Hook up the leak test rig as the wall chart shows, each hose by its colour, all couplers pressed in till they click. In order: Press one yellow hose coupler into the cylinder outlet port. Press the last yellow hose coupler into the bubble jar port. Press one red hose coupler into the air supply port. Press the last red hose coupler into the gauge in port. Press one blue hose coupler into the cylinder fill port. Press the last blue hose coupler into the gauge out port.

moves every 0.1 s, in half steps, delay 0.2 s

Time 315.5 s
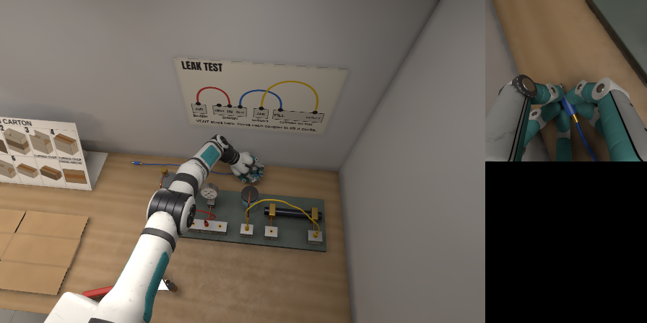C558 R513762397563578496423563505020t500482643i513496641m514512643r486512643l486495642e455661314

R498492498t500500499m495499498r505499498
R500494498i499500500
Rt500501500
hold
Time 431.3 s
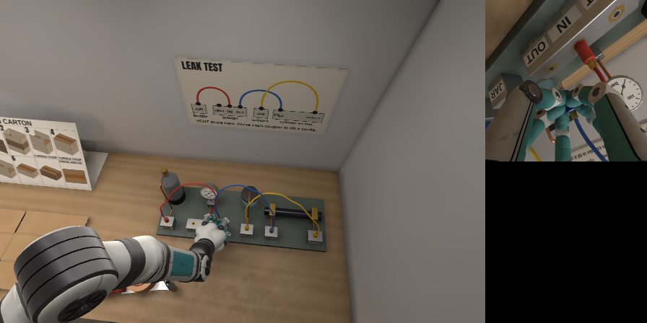C558 R476738334517568571516427566012t500489643i509497641m513509644r487508644l492497641e439599268

R500512500494500501500
R498512502
R498510500498500500500
R498508498
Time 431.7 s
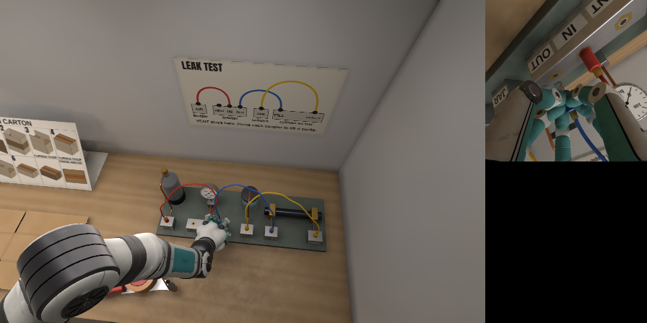C558 R476741335517571568517430569012t500489643i509497641m513509644r487508644l492497641e439600270

hold
hold
hold
hold
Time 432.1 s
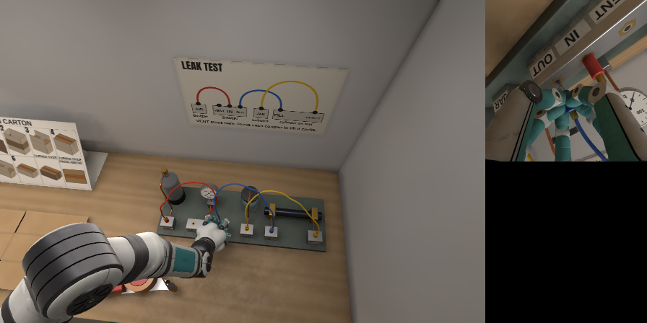C558 R476742334517572568517430570012t500489643i509497641m513509644r487508644l492497641e439601270

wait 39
R500500498
R500502498
R500504498
R500506498
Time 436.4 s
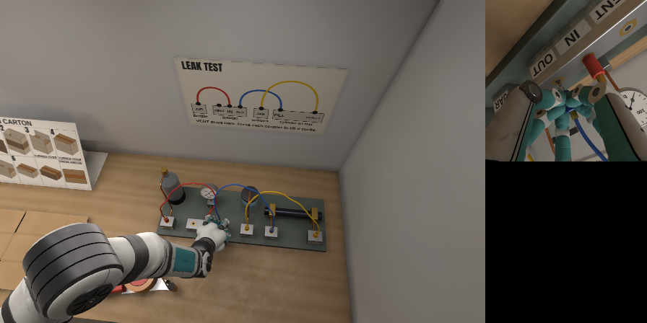C558 R476743334517572568517430570012t500489643i509497641m513509644r487508644l492497641e440602270

R498506498
R498504498
R498504498
R498504498
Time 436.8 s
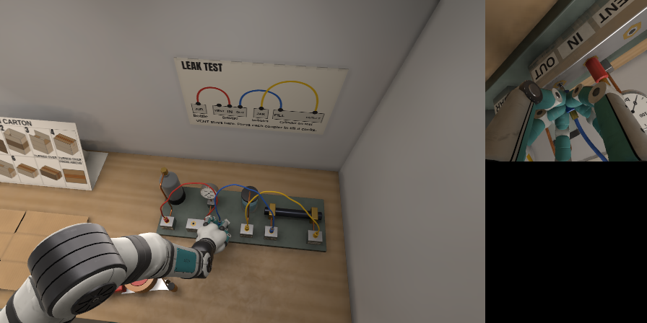C558 R476744334517572568517430570012t500489643i509497641m513509644r487508644l492497641e440603270

hold
hold
hold
hold
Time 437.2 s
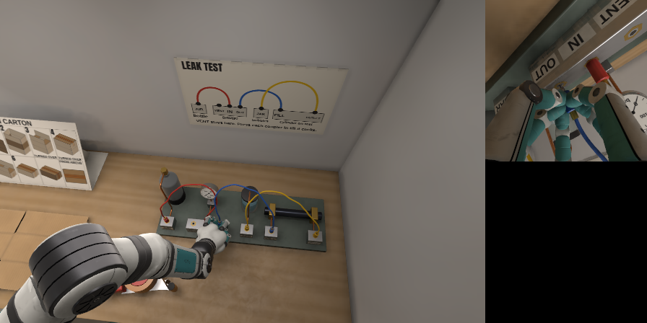C558 R476744334517571568517430569012t500489643i509497641m513509644r487509644l492498641e440603271

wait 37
R498502498496506499500
R498502500492510498500
R496500499489516496500r512492492
R496500499486520497500
R496500501486522499500l507502496
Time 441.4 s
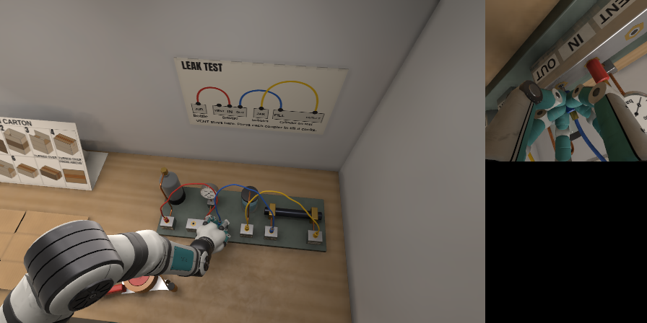C558 R476744334521574564519432571012t500489643i509498641m513509644r487509644l492498641e439602272

R498498500485524503500i493502496
R498498500485524505500
R498500500487524506500t500505498i494502497r512492493l506502496
R496500501488522508500t500503499i496501499m490494495r510494495l504501498
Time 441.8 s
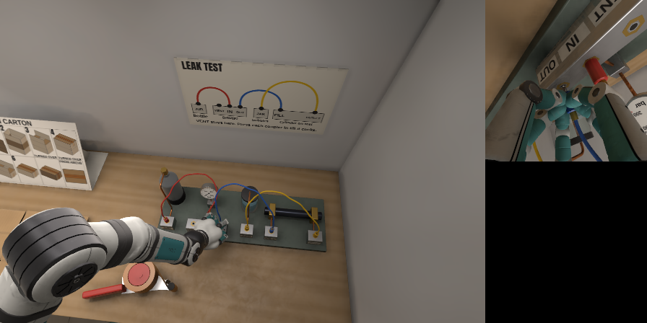C558 R476744334531581551534441573012t500489643i509498641m513509644r487509644l493498641e432599276

R498498500490520510500t500504498i495501498m489493494r511493494l505501497
R498498502491518513500t500506497i494502496m488492493r512492493l507502496
R500498500491516515500t500507496i492502495m487491492r513491492l508502495
R500498500489512512500
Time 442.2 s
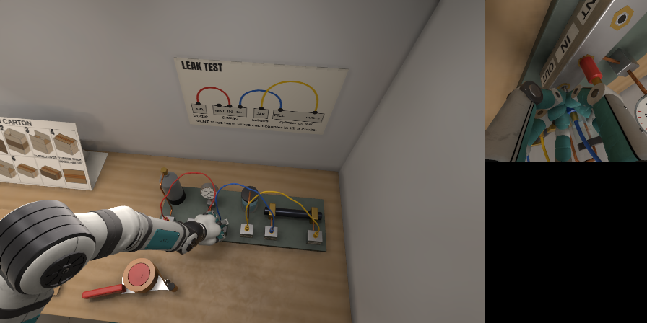C558 R475744334532586541547448572012t500489643i508497642m513509644r487509644l492498641e429597277

R500498500489510512500r513491492
R502498500489508512500
R502498498489506512500
R502498500489506512500
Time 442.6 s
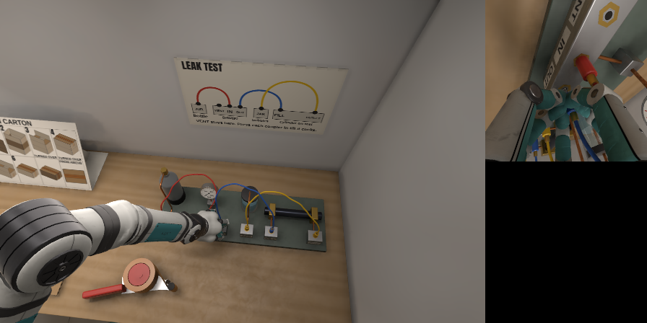C558 R475744335527591532558458570011t500489643i507497641m512509644r488509644l493498641e428597277

R502498500489506514500
R502498500489510514500
R502498500491514515500t500507496
R502498502489518514500
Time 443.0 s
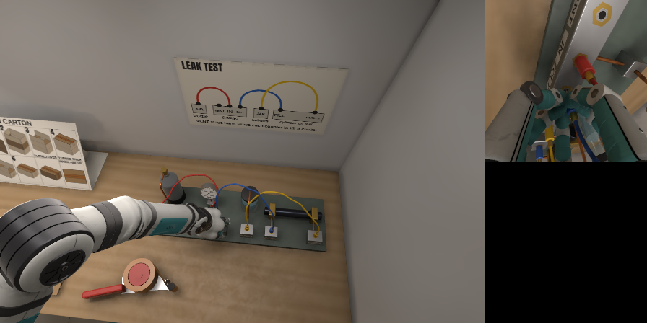C558 R475744334518596522565471570011t500489643i507497641m512508644r488508644l493498641e428598278

R502498502489520514500
R502498502487520512500
R502496502488520510500
R501496504488516508500r512491492
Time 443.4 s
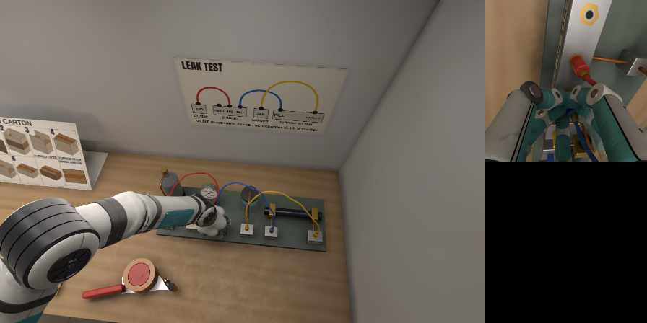C558 R475744335511598514575482563010t500489644i507497641m512508644r489508644l493498641e429599279

R502498502491512504500
Rt500497503i507498506m497504503r503504503l493498506
Rt500499503i505499506m496503503r504502503l495499506
Rm496502502r504501502l496499505
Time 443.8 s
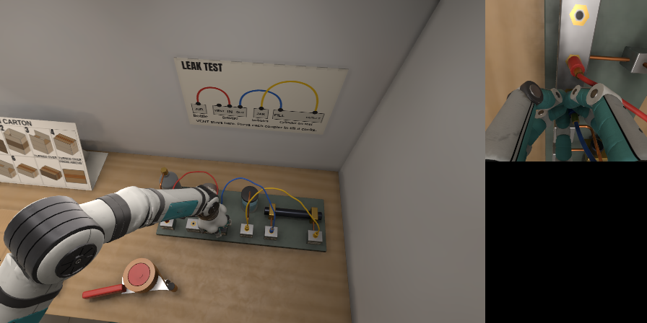C558 R475743335507600506582491556011t500488644i507497642m511508644r489509645l493497642e429602281

Rt500504498i499502499m494498498r506497497l502501499
R504500501t500510495i490505494m489491493r511490492l511504493
Rt500502500i502501501m495500500r505500499l499500501
hold
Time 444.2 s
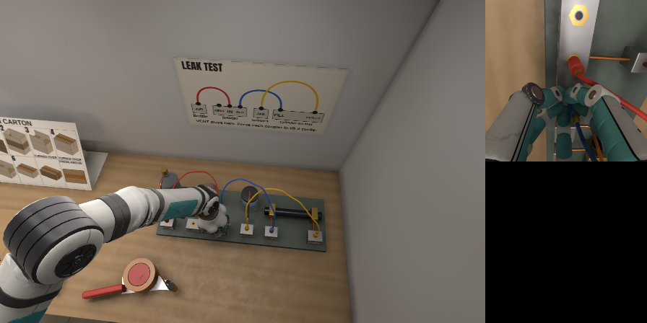C558 R475743335507600506582491556012t500487647i509496645m511509646r489509647l490496646e429602281

Ri504500502m495502500r506501499
Ri504501502m494501499l499500500
Rt500502499m493501499r508500499
Rm492501499r508501499
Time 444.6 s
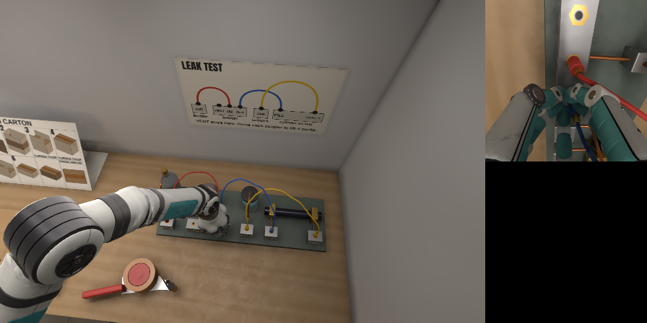C558 R475743335507600505582491556013t500486648i510495646m512508647r489510647l489496647e429602281

R502502500500500500500i503502501m491502499r509501498
R502504498m491502498r510501498
R502506498i503503501m490502498r510501497
R502506498m489502497r511501497
R502508498
R502508498m488502497r511501497
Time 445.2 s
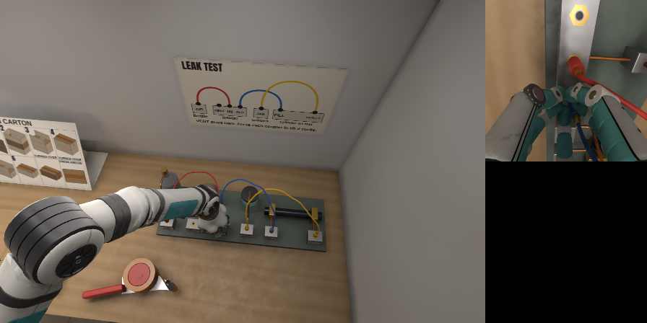C558 R474743335507600505582491556012t500486648i512496647m511509647r490510648l489496646e429602281

Ri502503500m487502497r512501497
Ri501503499m487503497r512502497
Ri500503499m486503497
Rm485503497r513502497
Rt500499499i501502499m486505497r512504497l498500500
Rt500496499i505501499m487508496r511507496l495499500
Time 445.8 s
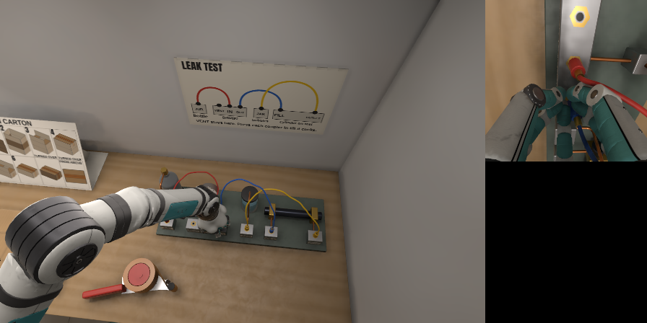C558 R474744335507600505582491556011t500487648i513496647m510509647r490509647l489495646e430603281

R504502499t500500499i502502499m485506496r513505496l498500500
R504498501t500497500i505500500m487509497r511508497l496500501
Ri505499500r511508497
Rt500494500i509498500m489512497r507512498l494499500
Rt500492500i513496501m492515498r504516499l492497500
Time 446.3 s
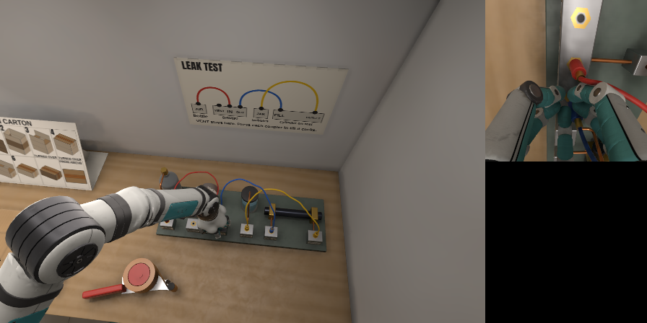C558 R474744334506600505582492556014t500484647i514497646m510512646r491510645l485495647e429603281

Rt500490500i518494501m495519498r501520500l490496500
Rt500492500i520493502m496521499r498522501l491497500
Rt500495500i519492503m496521500r497522503
Ri516492503m495520501r498519503
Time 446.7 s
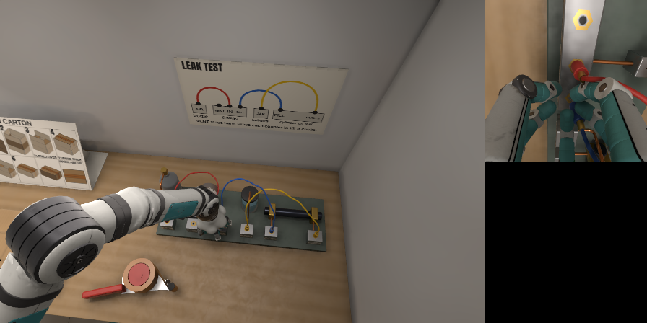C558 R474744334506600505582492557025t500476647i519496644m512515644r491515642l479493646e430603281

Ri512495502m499508501r497504502
R500496498500504500500i508497502m504495502r497493502
R504490503497512504500i505499502m505490502r497489501
R509488506497520506500i502500502m504491502r497490501
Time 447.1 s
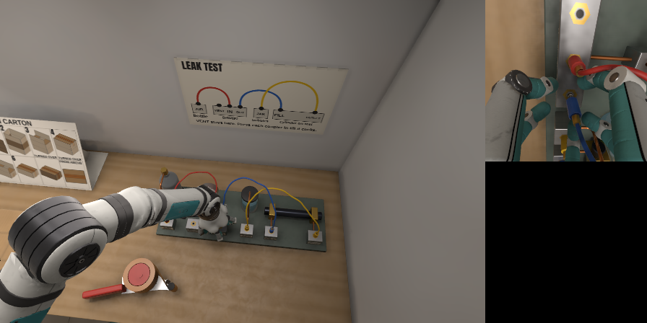C558 R475744335507600505582492556053t500471647i534489646m509536644r487536645l473491646e430603281

R511494506495522507500i499501501m504493501r498494500
R511500504495520507500i496502500
R507500504497512504500i494502500
Ri493502499m501499500
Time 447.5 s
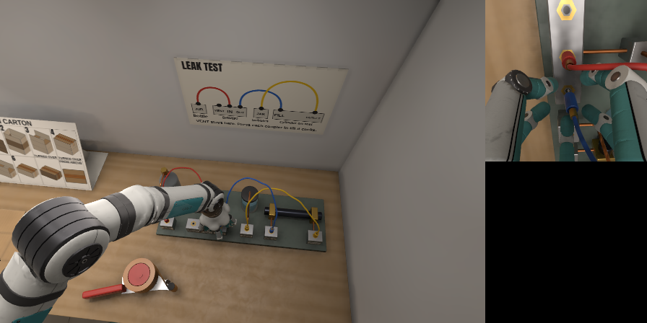C558 R476743336503600502589496546043t500471647i537488648m515526647r483525647l473491646e431604281

Ri494502499
Ri495501499
hold
hold
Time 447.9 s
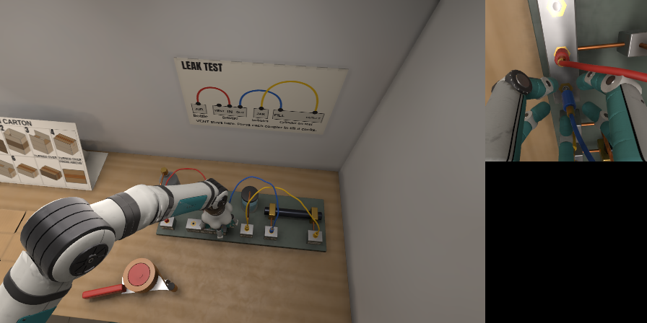C558 R477743336501600501591499541042t500471647i530490647m517524647r483524647l473491646e432606282

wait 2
R498500498t500503500i498501500m498498500r501498500l502500500
R496500497t500506500i494502500m496495500r503495500l505502500
Rt500509500i491503500m494492500r505493500l508503500
Rt500505500i490503500m497495500r507491500l510503500
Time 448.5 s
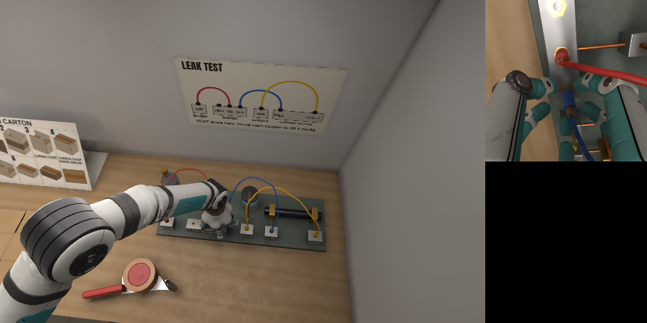C558 R477743336501600501591498541040t500473647i527491647m516523647r483523647l473491646e431606282

Rt500506500i495502500m497495500r503496500l505501500
Ri496502500m497496500r503496500l505501500
Rt500509496i490504494m493490494r506492494l510503494
Rt500502500i498501500m499498500r501498500l501501500
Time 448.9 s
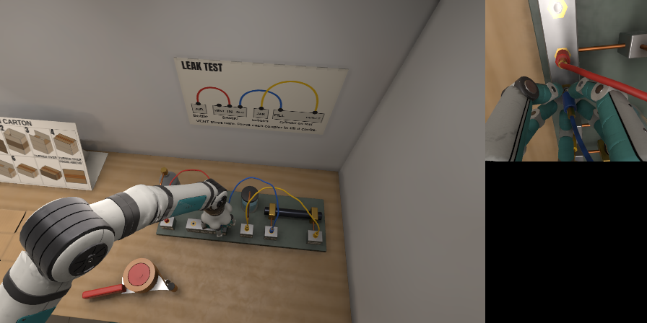C558 R477743336501600501591498542022t500482647i518494647m512516647r488516647l482494647e431606282

Rt500503501i497501501r502498501l502501501
Rt500501499i497501498m497497498r502497498l502501499
Rt500516491i478507486m486481486r513482486l521507487
Rt500526482i466511471m478470471r521471471l534511472
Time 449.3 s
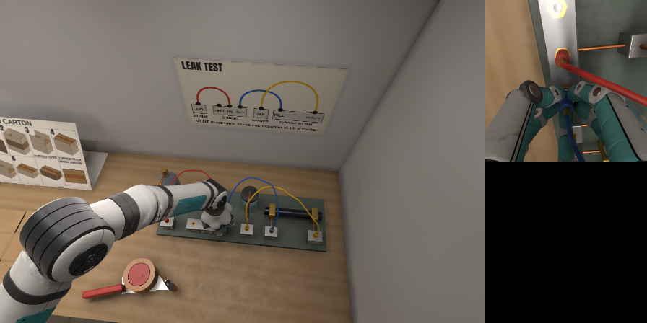C558 R477743336501600501591498541015t500486646i514496646m510513646r491513647l486495646e431606282

Rt500527480i464512467m477469467r523469468l536512468
Rr523470468
Ri465511468
Rl534511469
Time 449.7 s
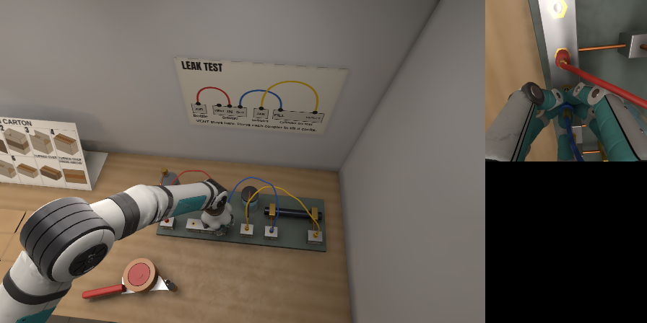C558 R477743336501600501591498542009t500489644i512497644m508510645r492510644l489496644e431606282

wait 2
R500500498
R500502500
R500504500
R500506498
R498506498
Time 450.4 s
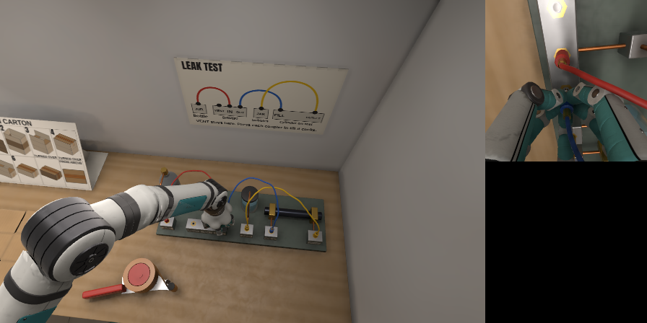C558 R477744336501600501591499542009t500489644i512497644m508510645r492510644l489496644e431606282

R498508498
R498510498
R498510498
R498510498
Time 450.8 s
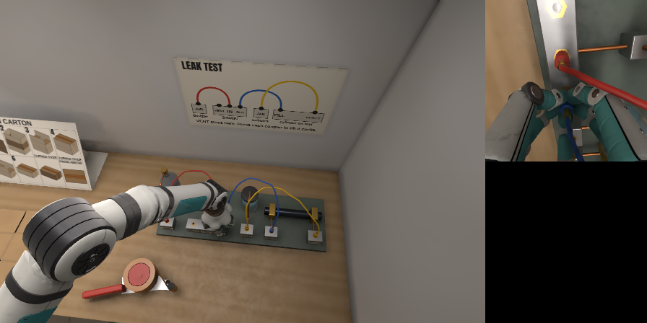C558 R477745336501600501591498542009t500489644i512497644m508510645r492510644l489496644e432607282

R498512498
R498512498
R498514498
R500516498
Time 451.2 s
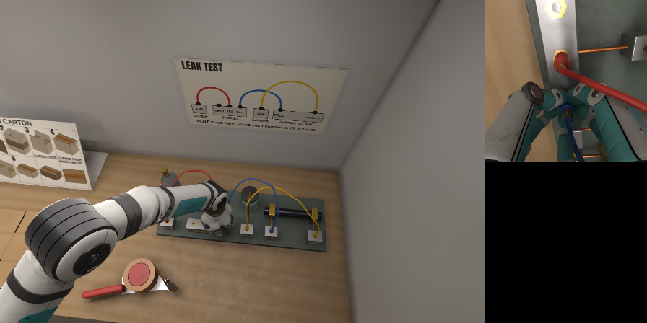C558 R477746337502600501591498541009t500489644i512497644m508510645r492510644l489496644e432608283

R501518496
hold
hold
hold
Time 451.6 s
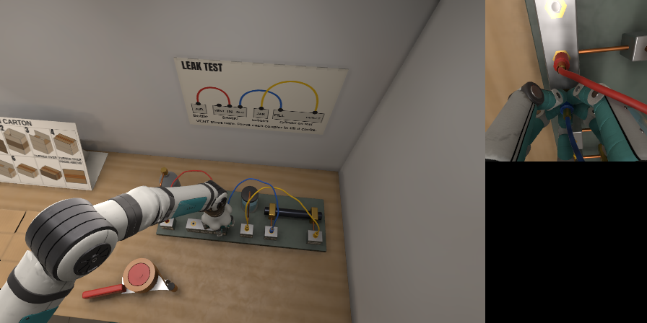C558 R477746336502600501591498542009t500489644i512497644m508510645r492510644l489496644e432608283

hold
R500512498
R500514498
R500516498
R501518496
hold
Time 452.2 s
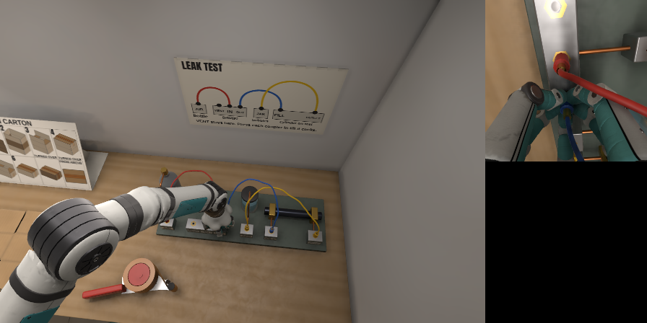C558 R477747337502600501591498542009t500489644i512497644m508510644r492510644l489496644e432609283

hold
R501514496
R501510496
R500506498
R500502498
R500500498
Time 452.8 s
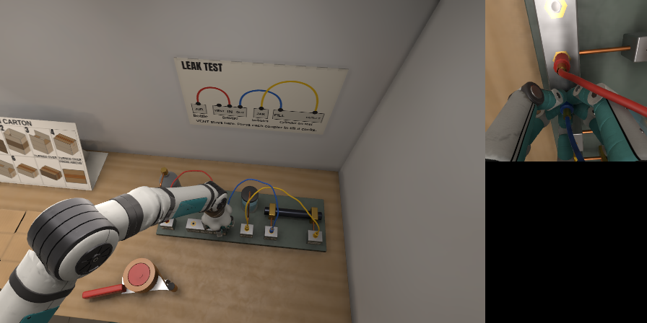C558 R477747336502600501591498542009t500489644i512497644m508510645r492510644l489496644e432609283

hold
R500498498
hold
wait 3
R500496498
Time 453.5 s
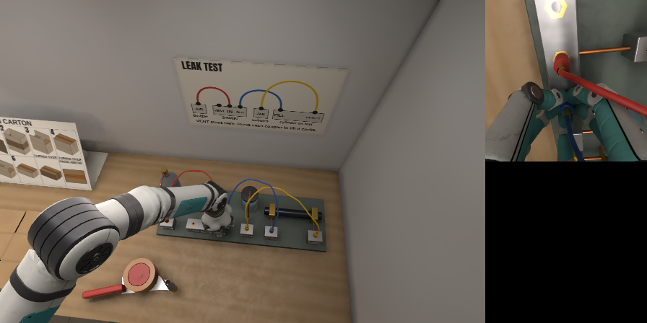C558 R477747336501600501591498542009t500489644i512497644m508510645r492510644l489496644e432608283

R500494498
hold
hold
hold
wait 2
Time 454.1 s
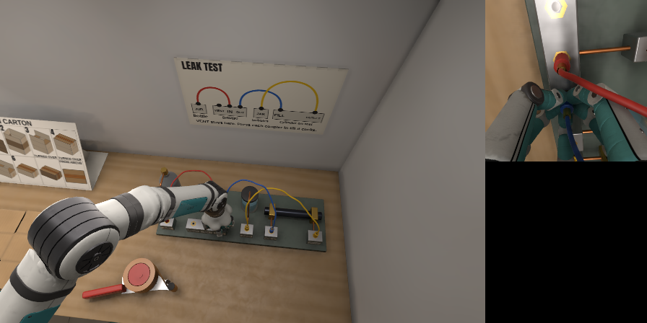C558 R477747336501600501591498542009t500489644i512497645m508510645r492510644l489496644e432608283

hold
R500498498
Rt500525481i465511469m478470469r522472470l533511470
R500500498t500523483i467510472m479472472r521473473l531511473
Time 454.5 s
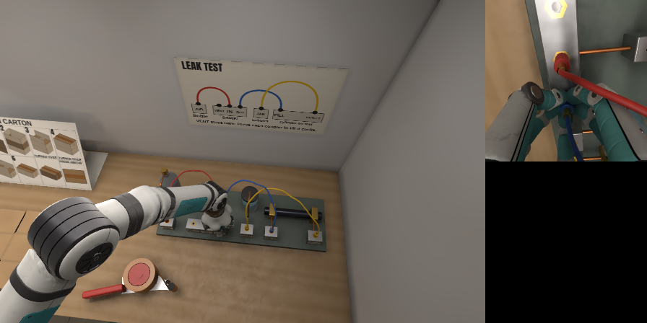C558 R477747336502600501591498542009t500489644i512497645m508510645r492510644l489496644e432608283

Rt500522484i468510473m480473473r520474474l530510474
Rt500515489i476507482m485479482r515481483l522508483
R501498496t500501497i494501495m495494495r505495495l505502496
Rt500491501i507497501m504506501r496506501l492498501
Rt500490502i509497502m505508502r495509502l490497502
Rt500490503i510497502m505509502r495509503l489498503
Rt500496502i506498502m503505502r497505502l494498502
R498496500t500496501i505498501m503504501r497504501l495499501
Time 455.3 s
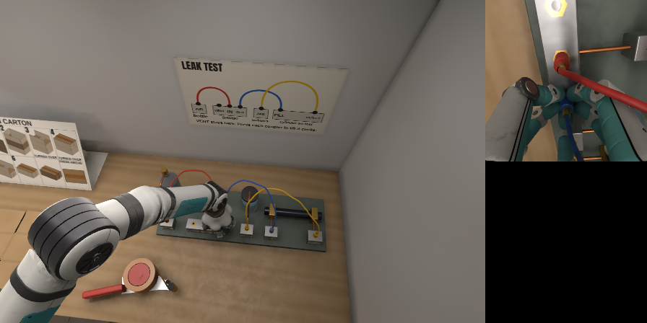C558 R477747336502600501591498541019t500481645i516495645m511514645r489514645l484494645e432608283

R498492500t500494500i506498500m504505500r496505500l494498500
R498486498
R498480498
R500474498
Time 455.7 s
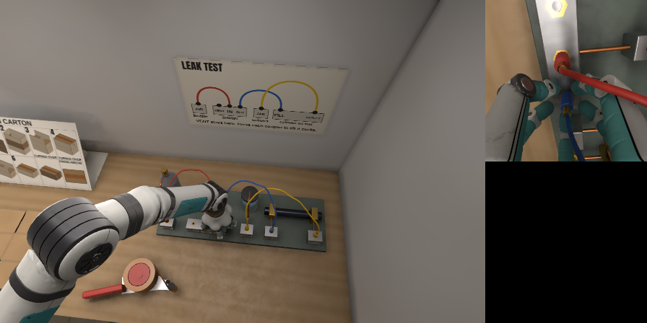C558 R477746336501600501591498542034t500475647i524492647m515520647r485520647l476492647e432608283

R500470498
R500474498i501500500
R498480500
R498488500
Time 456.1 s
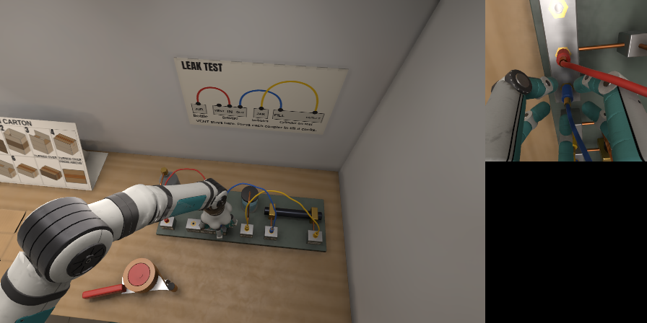C558 R477741336501600501591498542042t500471647i527491647m517523647r483523647l473491647e431605281

hold
hold
hold
hold
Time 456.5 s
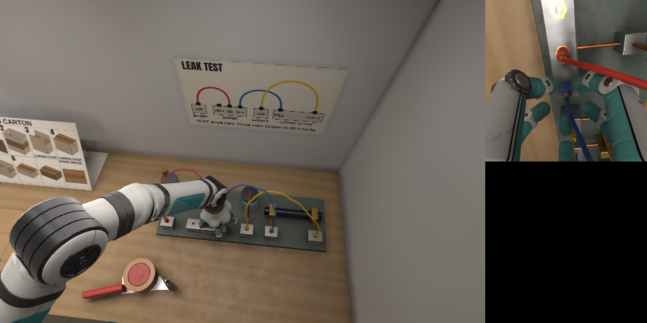C558 R477739336501600501591498542042t500471647i528491647m517523647r483523647l472491647e430603281

hold
R499496496500494500500
R497494495500488500500
R496490491500478500500
